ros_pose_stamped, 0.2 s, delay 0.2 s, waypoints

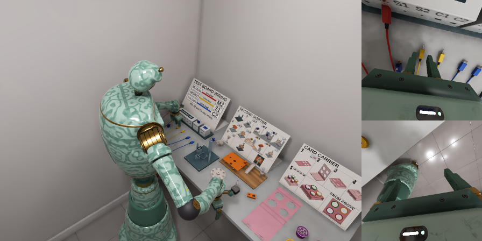R 315 -355 62, 0 0 -100, 0 -100 0, 110. L 375 425 44, 19 6 -98, 32 -95 0, 26. Base. Camera -132 -1001 1300, 27 73 -63, 94 -33 2
right_pose: {position: {x: 0.3148, y: -0.3550, z: 0.0616}, orientation: {x: 1.000, y: 0.001, z: 0.000, w: 0.000}}
right_gripper: {position: 0.1100}
left_pose: {position: {x: 0.3750, y: 0.4247, z: 0.0441}, orientation: {x: -0.982, y: -0.159, z: -0.101, w: 0.017}}
left_gripper: {position: 0.0257}
base: {forward: 0.0000, left: 0.0000, turn_left: 0.000}

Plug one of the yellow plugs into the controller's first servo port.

right_pose: {position: {x: 0.3148, y: -0.3548, z: 0.0618}, orientation: {x: 1.000, y: 0.001, z: 0.000, w: 0.000}}
left_pose: {position: {x: 0.3747, y: 0.4245, z: 0.0170}, orientation: {x: -0.982, y: -0.161, z: -0.102, w: 0.017}}
